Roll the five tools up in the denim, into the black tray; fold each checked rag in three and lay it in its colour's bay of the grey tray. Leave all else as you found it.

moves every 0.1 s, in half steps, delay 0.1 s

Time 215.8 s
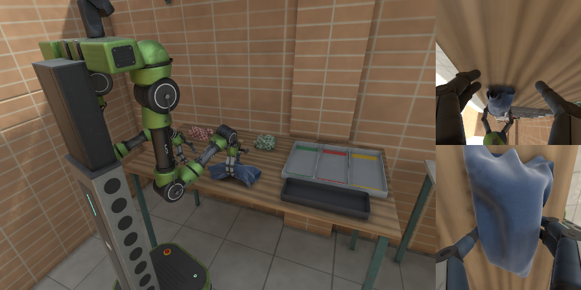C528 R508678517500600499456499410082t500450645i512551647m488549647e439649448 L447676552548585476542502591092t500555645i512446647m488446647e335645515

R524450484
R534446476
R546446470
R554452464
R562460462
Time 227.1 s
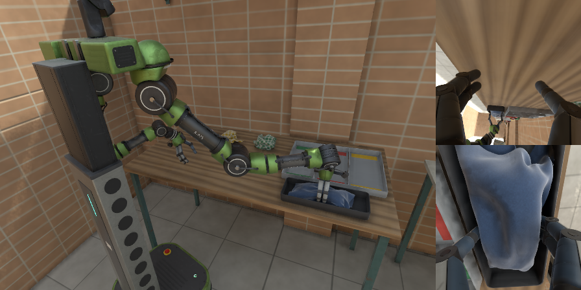C528 R601683463500600499456499410082t500450645i512550647m488549647e507625450 L447676552548585476542502591092t500555645i512446647m488446647e335645515

Rt500500501i500499500m500499500
Rt500497500i500502500m500503500
Rt500497500
Ri500502500
Rt500498500i500502500m500502500
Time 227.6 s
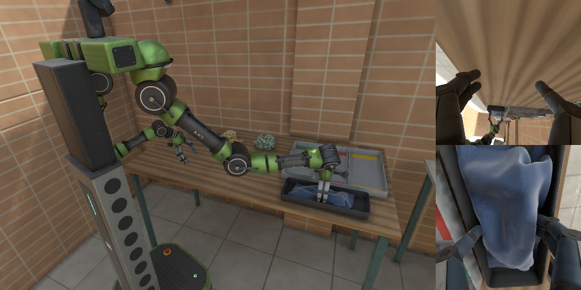C528 R601683463500600499456499410087t500448645i512551647m488551647e507625450 L447676552548585476542502591092t500555645i512446647m488446647e335645515

hold
R496496500t500499500
hold
Rt500499500
hold
hold
R498498500
Rt500499500
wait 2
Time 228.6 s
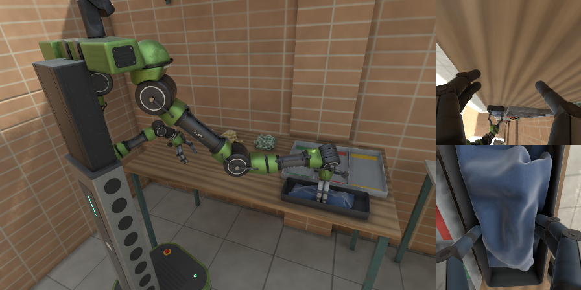C528 R601683463500600499456499410089t500446646i512553647m488553647e507625450 L447676552548585476542502591092t500555645i512446647m488446647e335645515

R498492500t500497500i500502500m500502500
R498486500t500494500i500505500m500505500
R498474500t500493500
R496464502t500492500
R496458502t500493499
R494456502i500501500
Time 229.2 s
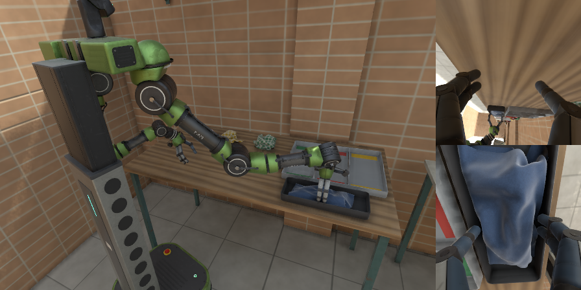C528 R601680463500600499456499410098t500441646i512557647m488557647e507625450 L447676552548585476542502591092t500555645i512446647m488446647e335645515

R494454500t500501500
R492454500t500503500
R494458502
R494464502t500502500
R494470502
